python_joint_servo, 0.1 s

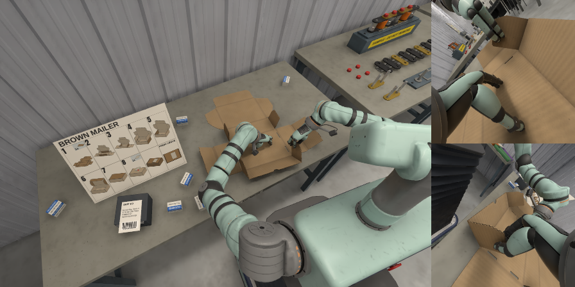R joints 44 58 -40 111 114 -80 -17, 416 -153 73, -3 0 -100, 3 100 0, 0, tips 13 32 104, 18 42 105, 3 42 104. L joints 55 21 -46 81 87 -76 -10, 490 -36 13, 1 -3 -100, -14 99 -3, 81, tips 13 9 103, 18 -89 104, 3 -91 105. Torso joints 232. Base. Camera 26 354 896, 53 -18 -83, -35 -94 -2
right.servo_j([0.771, 1.005, -0.696, 1.935, 1.993, -1.400, -0.296])
right.gripper.move(0.000)
right.move_thumb(0.013, 0.032, 0.104)
right.move_index(0.018, 0.042, 0.105)
right.move_middle(0.003, 0.042, 0.104)
left.servo_j([0.952, 0.363, -0.800, 1.415, 1.527, -1.322, -0.176])
left.gripper.move(0.081)
left.move_thumb(0.013, 0.009, 0.103)
left.move_index(0.018, -0.089, 0.104)
left.move_middle(0.003, -0.091, 0.105)
torso.move(0.232)
base.move(0.000, 0.000, 0.000)

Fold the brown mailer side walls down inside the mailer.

right.servo_j([0.815, 0.958, -0.724, 1.811, 2.059, -1.443, -0.333])
right.gripper.move(0.001)
right.move_thumb(0.015, 0.051, 0.095)
right.move_index(0.016, 0.028, 0.099)
right.move_middle(0.004, 0.038, 0.102)
left.servo_j([0.960, 0.350, -0.812, 1.383, 1.525, -1.331, -0.177])
left.gripper.move(0.071)
left.move_thumb(0.014, 0.004, 0.104)
left.move_middle(0.004, -0.091, 0.106)
torso.move(0.231)
